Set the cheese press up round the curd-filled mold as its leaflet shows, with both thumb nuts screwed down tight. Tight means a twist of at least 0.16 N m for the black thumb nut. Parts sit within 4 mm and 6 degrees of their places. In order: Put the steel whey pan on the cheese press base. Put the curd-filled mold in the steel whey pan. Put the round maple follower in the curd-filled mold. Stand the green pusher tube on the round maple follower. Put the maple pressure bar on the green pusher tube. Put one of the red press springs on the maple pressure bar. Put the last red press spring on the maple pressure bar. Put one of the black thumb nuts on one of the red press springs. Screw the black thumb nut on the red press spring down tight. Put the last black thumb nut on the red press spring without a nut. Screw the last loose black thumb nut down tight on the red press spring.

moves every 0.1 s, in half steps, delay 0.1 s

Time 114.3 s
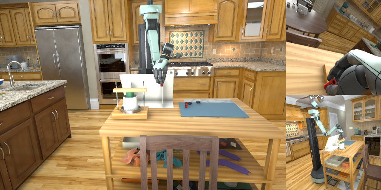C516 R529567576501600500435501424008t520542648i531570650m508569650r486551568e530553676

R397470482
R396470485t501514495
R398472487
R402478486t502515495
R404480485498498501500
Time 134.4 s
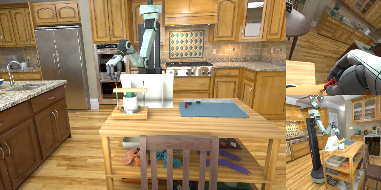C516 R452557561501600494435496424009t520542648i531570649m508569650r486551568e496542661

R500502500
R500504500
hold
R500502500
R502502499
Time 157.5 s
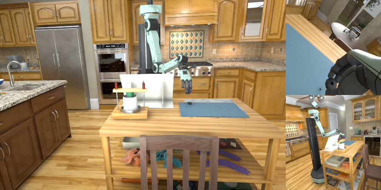C516 R580590590500600501500501400024t519535648i531579650m508578649r486551567e535558693

R436452464500464500500i498492498
R435454467498466501500
R433458467500466500500
R429458465500466500500
R429452465500464500500
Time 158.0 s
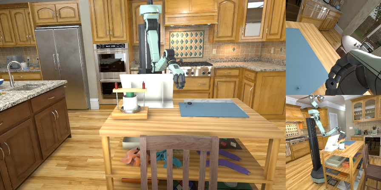C516 R562577580500600501534500406025t519535648i531579650m508578650r486552567e529556684

R431450468500464500500t501515496
R428454470500466500500t501514496
R423462474500466500500
R422466475501464502500
R420470477501464502500
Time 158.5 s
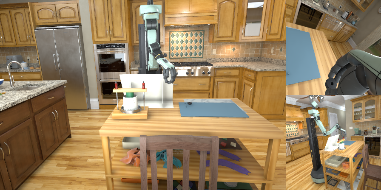C516 R542565572500600500564500423025t519535648i531579650m508578650r486552567e520550669

R419472475502466499500
R418472473502466499500
R416474472500464500500
R418478471501464502500
R419478472501466502500
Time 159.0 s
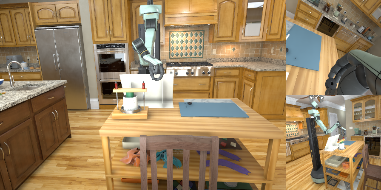C516 R519558565500600500586500449025t519535648i531579650m508578650r486552567e507538653

R420476474500468500500
R431480478500470500500
R445488485498476501500
R465498492498484501500
R479504496500492503500
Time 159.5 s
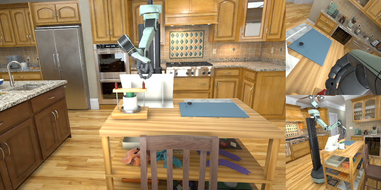C516 R500553559500600500597500475025t519535648i531579650m508578650r486552567e495521639

R493508498
R500510500500500500500
R503508500
R500502500
hold
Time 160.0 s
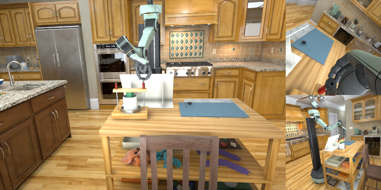C516 R499555559500600501597500477025t519535648i531579650m508578650r486552567e494519638

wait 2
R500502500
hold
R497506500
R497508500
R500508500
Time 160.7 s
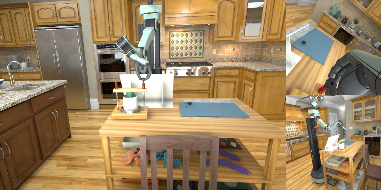C516 R499556559500600501597500477025t519535648i531579650m508578650r486552567e494519638

R501506502
R500508503
R498508501
R498506501
R498502501
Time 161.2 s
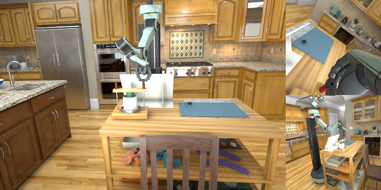C516 R499558559500600500597500477025t519535648i531579650m508578650r486552567e494520639

R498500501
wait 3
Rm499493497
hold
R498500501500516500500
R498500501500544500500
